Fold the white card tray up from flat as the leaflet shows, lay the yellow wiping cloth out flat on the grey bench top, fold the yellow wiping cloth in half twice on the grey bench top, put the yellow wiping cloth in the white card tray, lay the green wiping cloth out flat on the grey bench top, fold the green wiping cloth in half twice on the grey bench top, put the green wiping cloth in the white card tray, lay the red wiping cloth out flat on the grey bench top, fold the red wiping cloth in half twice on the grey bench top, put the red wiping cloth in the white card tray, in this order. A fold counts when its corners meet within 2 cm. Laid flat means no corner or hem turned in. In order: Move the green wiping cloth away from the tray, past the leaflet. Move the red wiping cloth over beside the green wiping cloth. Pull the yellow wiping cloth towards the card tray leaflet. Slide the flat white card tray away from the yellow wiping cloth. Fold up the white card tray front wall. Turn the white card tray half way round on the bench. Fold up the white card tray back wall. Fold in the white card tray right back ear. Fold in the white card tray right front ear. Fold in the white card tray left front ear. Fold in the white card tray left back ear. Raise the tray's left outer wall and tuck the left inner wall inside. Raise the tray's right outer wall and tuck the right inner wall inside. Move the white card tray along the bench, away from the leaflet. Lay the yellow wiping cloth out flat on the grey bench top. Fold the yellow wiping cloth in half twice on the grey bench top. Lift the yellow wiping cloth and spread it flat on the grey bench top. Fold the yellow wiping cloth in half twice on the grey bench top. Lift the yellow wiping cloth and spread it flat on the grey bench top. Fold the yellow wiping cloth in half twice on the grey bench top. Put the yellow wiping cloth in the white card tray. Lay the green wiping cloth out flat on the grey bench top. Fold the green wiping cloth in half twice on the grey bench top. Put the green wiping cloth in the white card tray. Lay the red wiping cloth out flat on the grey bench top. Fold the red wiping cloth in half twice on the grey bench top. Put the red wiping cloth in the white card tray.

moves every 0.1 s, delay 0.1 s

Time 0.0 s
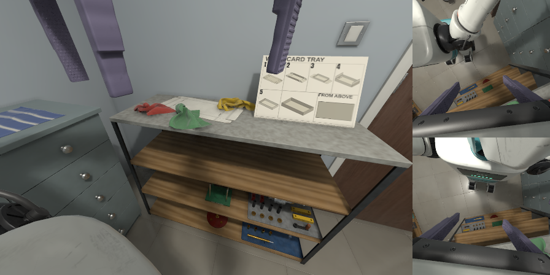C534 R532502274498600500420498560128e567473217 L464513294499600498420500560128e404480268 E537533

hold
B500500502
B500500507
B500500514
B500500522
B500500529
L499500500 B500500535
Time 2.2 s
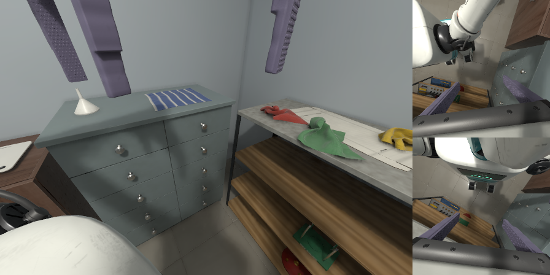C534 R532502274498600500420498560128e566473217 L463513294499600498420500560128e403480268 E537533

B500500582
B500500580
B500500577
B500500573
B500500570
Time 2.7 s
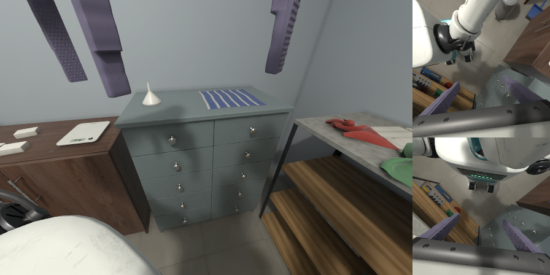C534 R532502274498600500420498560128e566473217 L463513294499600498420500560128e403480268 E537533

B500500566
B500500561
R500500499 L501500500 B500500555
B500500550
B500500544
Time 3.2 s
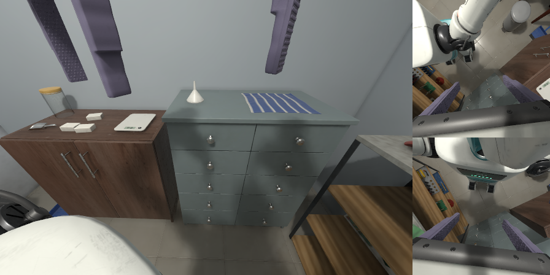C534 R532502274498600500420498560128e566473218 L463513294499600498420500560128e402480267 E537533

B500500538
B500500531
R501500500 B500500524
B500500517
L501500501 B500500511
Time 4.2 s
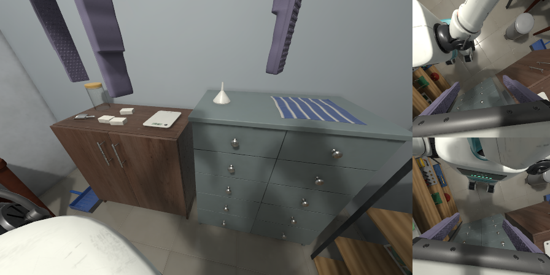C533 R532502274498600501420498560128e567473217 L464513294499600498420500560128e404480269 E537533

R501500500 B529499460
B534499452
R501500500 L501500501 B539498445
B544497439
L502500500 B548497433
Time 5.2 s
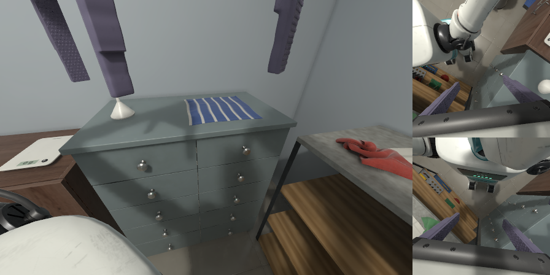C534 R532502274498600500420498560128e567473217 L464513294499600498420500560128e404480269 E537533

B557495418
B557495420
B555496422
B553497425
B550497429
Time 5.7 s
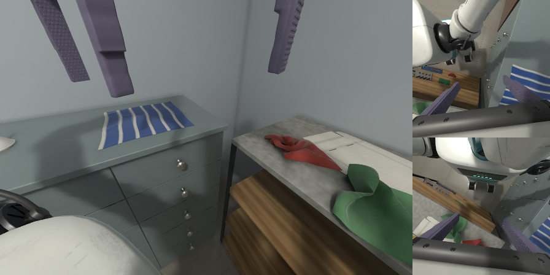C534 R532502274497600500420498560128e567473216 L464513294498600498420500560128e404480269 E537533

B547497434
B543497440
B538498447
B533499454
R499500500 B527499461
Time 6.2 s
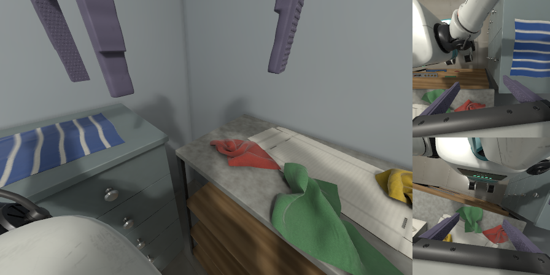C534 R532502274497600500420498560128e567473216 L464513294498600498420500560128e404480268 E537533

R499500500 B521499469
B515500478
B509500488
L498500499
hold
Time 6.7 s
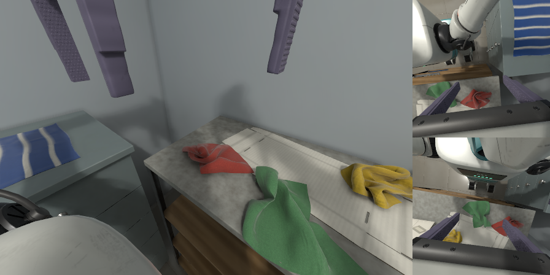C534 R532502274497600500420498560128e567473217 L464513294498600498420500560128e404480268 E537533

hold
hold
hold
hold
hold
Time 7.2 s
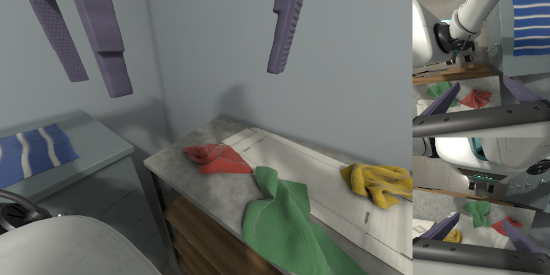C534 R532502274498600500420498560128e567473217 L464513294499600498420500560128e404480269 E537533

R500498500 L500498500
R500493500e500493500 L500493500e500493500
R500487500e501486500 L500488500e500487500
R500482500e501481500 L500482500e499482500
R500478500e499480500 L500478500e501479500
R500474500e494477499 L500473500e503477500
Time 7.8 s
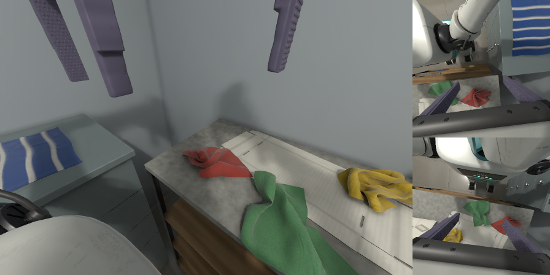C534 R532502274497600500420498560128e567473217 L464513294499600498420500560128e404480269 E537533

R500476500e496478499 L500475500e502478500
R500479500e500480500 L500479500e500479500
R500481500e501480500 L500481500e500480500
R500480500e499479499 L500480500e500480500
R500480500e501480500 L500481500e500480500
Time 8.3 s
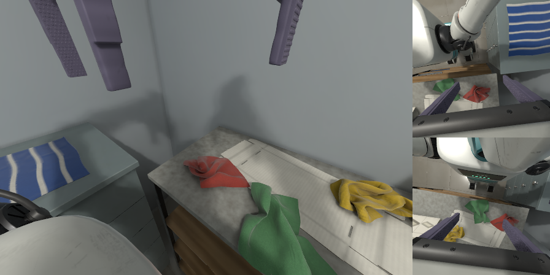C534 R532500274497600500420498560128e566473217 L464511294499600498420500560128e405479268 E537533

R500480500e501480501 L500480500e500480500
R500480500e500479500 L500479500e500480500
R500479500e499479500 L500479500e500479500
R500480500e501480500 L500480500e500479500
R500481500e502480501 L500481500e499480500
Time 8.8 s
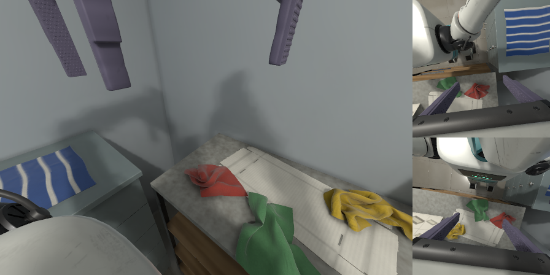C534 R532500274497600500420498560128e565472217 L464511294499600498420500560128e405479268 E537533

R500479501e499479500 L500480500e500479500
R500478500e498478499 L500479500e500479500
R500479500e500479500 L500479500e500479500
R500481500e504481502 L500481500e499480500
R500485500e506481500 L500485500e497481500
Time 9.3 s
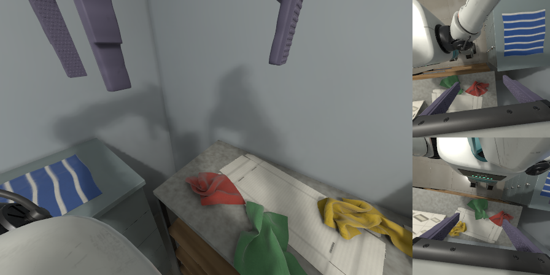C534 R532500274498600500420498560128e565472217 L464512294499600498420500560128e405479268 E537533

R500491500e504486499 L500491500e498487500
L500496500
hold
hold
hold
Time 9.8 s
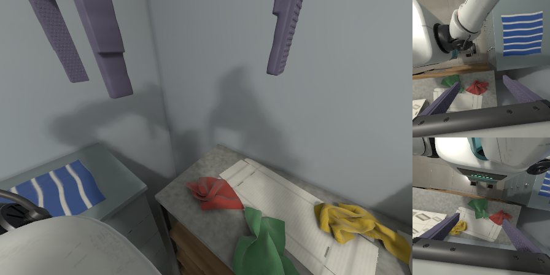C534 R532502274498600500420498560128e567473217 L464513294499600498420500560128e404480268 E537533

hold
E490504
E465515
E432529
E404542
E390548
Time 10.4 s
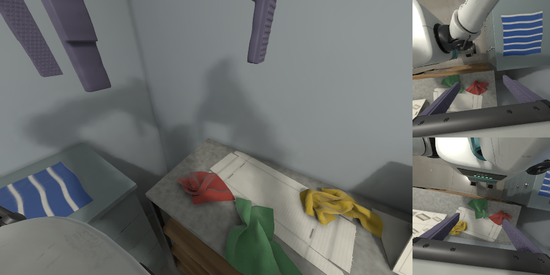C537 R526501278497600500413498550128e567472225 L456512289499600498413500550128e399479257 E530536

E395545
E419534
hold
hold
hold
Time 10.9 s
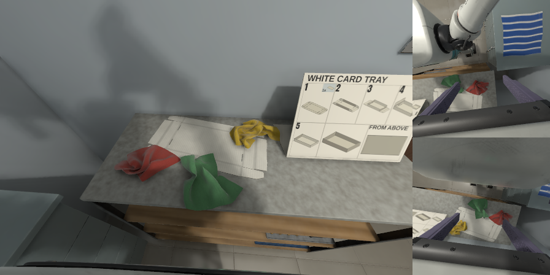C548 R499495285498600499400498504128e559466257 L431507263500600498400500505128e396473208 E502548

hold
hold
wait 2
R502502511500506500500
R504505523500513500496
R504507528500515500500
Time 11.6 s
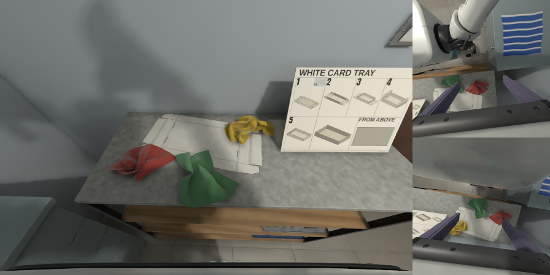C549 R496495287498600499400498504128e558466261 L430506260500600498400500500128e396473204 E500549

R504508527500515500494
R503509524500515500504
R502509521501515500507
R502509519501515500500
R502510516500516500505e498501502
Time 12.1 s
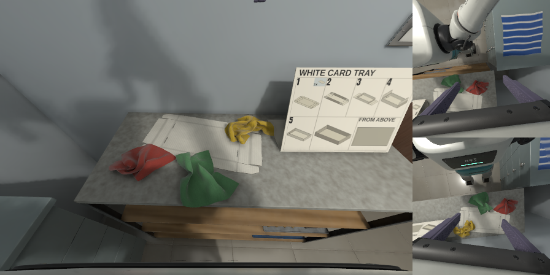C549 R498500301497600499405498532122e556470265 L429506260500600498400500500128e396473204 E500549

R501512513500517500500
R500513510501517500497
R500515510500517500500
R500516511500518500497
R500517510500518500500
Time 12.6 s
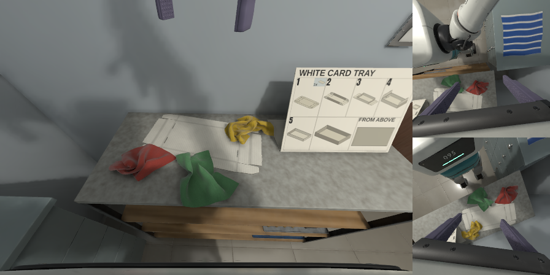C549 R499507308498600500420498560114e556471267 L429506260500600498400500500128e396473204 E500549

R500519508500518500500
R500520507500518500500
R500520507501518500495
R500520506501517500500e504499499
R500521505500517500497
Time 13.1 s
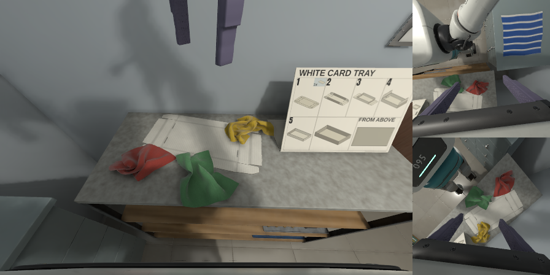C549 R499517313498600501445498584106e557472269 L429506260500600498400500500128e396473204 E500549

R499522504500518500500
R499523503500518501497
R499522502500518501500
R500522501500518500497e500498498
R500522500500517500500
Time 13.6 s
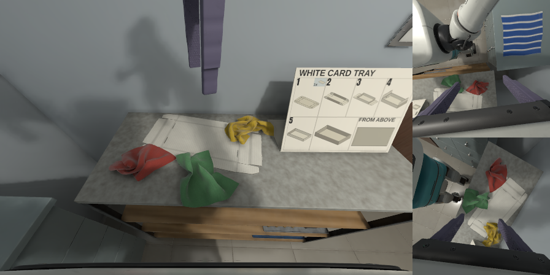C549 R499529315498600502476498597100e559472269 L429506260500600498400500500128e396473204 E500549

R500522499500515500497
R500522500500515500500
R500522499500515500500
R500523498501515500500
R500524498501515500495
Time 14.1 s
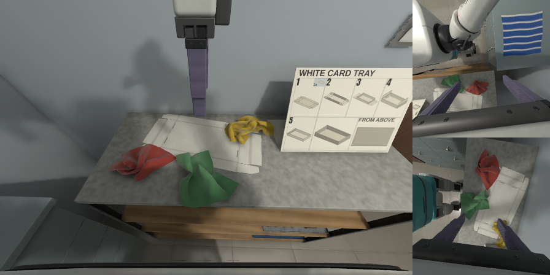C549 R499542315499600502507498600094e559472269 L429507260500600498400500500128e396473204 E500549

R500524497500515500500
R500524496500515501497e502504504
R500525496500515501500
R500525495500515500497
R500525495500515500500
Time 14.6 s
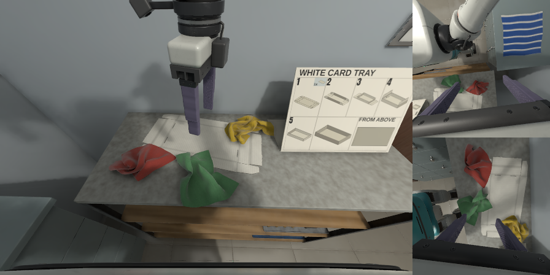C549 R499555313499600503535498594086e559473270 L429506260500600498400500500128e396473204 E500549

R500525494500515500497e498502503
R500526493500515500500
R500527492500515500500
R499527491500515500500
R499527490500515500495
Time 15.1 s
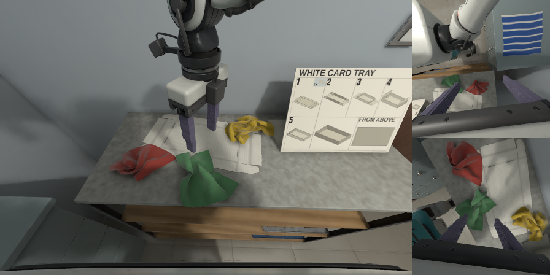C549 R500569309501600502560498580080e556474271 L430506260500600498400500500128e396473204 E500549

R499527489500515500500
R499525489500514500500e494504504
R499516493500509500500
hold
hold
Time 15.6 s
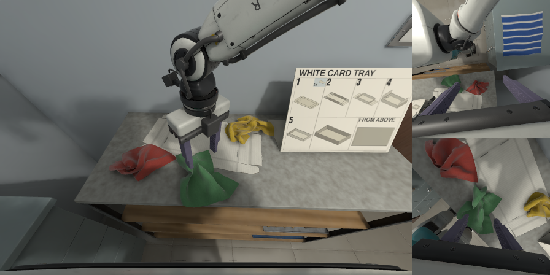C549 R499582304501600502578498563075e552475272 L429506260500600498400500500128e396473204 E500549

hold
hold
R500515501
R501531501e497515515
R501536501e498520520
R500532501e499519519
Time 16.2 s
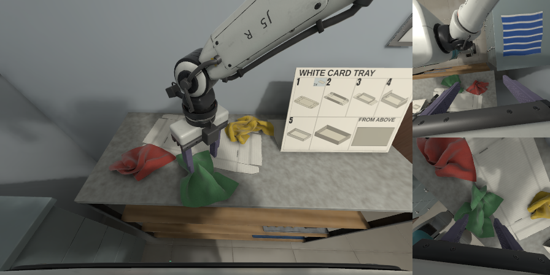C549 R500591304501600502578498562075e551478275 L429506260500600498400500500128e396473204 E500549

R500528501e500518517
R500525501e501518515
R500521501e502517512
R499518501
R499514500e499510506
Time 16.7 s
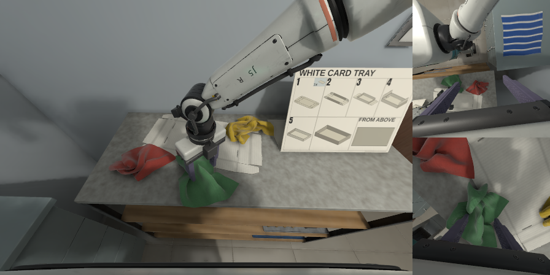C549 R499605305501600502578498562075e551489284 L429506260500600498400500500128e396473204 E500549

R500511499
R500506500
R500502500
hold
hold
R500501500501500500490e504503503
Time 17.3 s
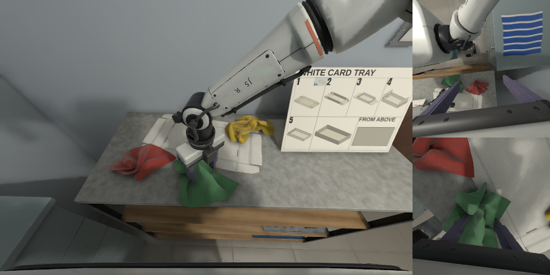C549 R499609305501600502578498562075e550492286 L430506260500600498400500500128e397473204 E500549

R500502500500500500490
R501502500500500500490
hold
R500500499500500500490
R500500499500500500490
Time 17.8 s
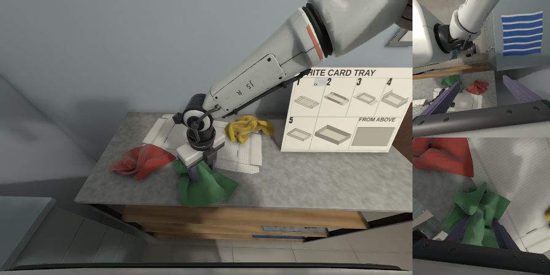C549 R499609305501600503578497562065e551493287 L430506260500600498400500500128e396473204 E500549

R500500500500500500490
R500500500500500500490
R499500500500500500490
R500500500500500500490
R500500500500500500490
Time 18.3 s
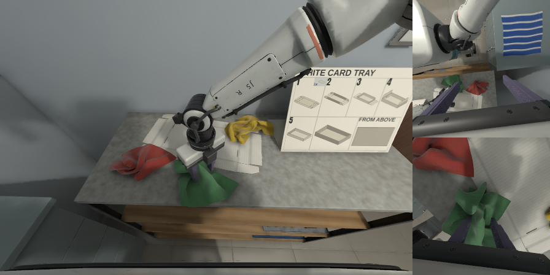C549 R499609305501600503578497562055e551493287 L429506260500600498400500500128e396473204 E500549

R500500500500500500490
R500500500500500500460
R500500500500500500460
R500500500500500500490
R500500500500500500495
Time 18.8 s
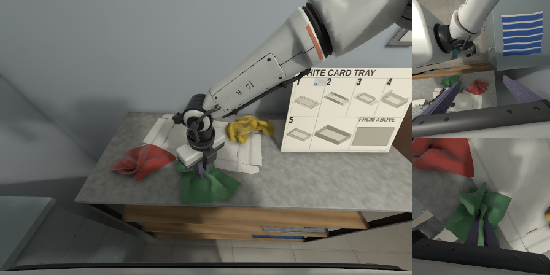C549 R499609305501600503578497562009e551493287 L429506260500600498400500500128e396473204 E500549

hold
hold
R500480500
R501460500
R502454501
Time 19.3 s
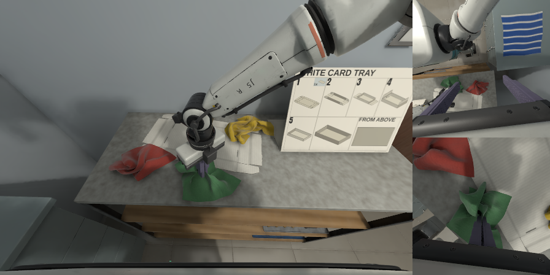C549 R499606304501600502578498562002e552492286 L429506260500600498400500500128e397473204 E500549

R502458501
R502460501
R502462501
R502465500
R503469499
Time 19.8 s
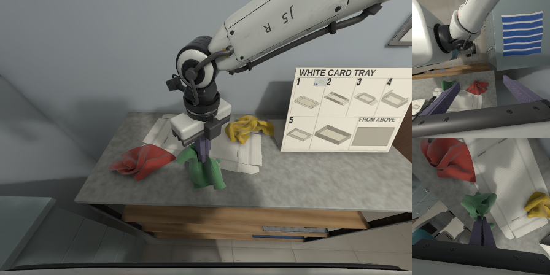C549 R500583305501600503578497562002e561482280 L429506260500600498400500500128e396473204 E500549

R504473499
R505477499
R510480500499501500500
R515482500500502500500
R524484500500502500500e521491488
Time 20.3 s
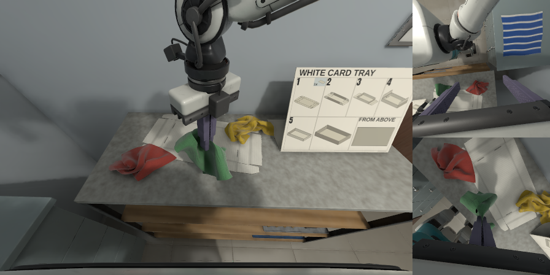C549 R503569304501600502579498562002e567478275 L429506260500600498400500500128e397473204 E500549

R531485500500502500500
R538486499500502500500
R543487499499502499500
R545490499499503499500
R545492500e542510488
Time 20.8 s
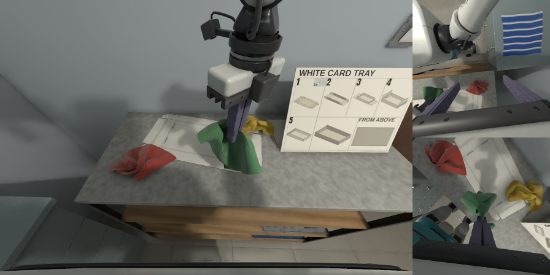C549 R521561304501600502581498559002e583475268 L429506260500600498400500500128e396473204 E500549

R544493499500502500500e543516490
R543495499500502500500e541519490
R541498500500503499500
R538500500500503499500e531520490
R538500500500503499500e531523490
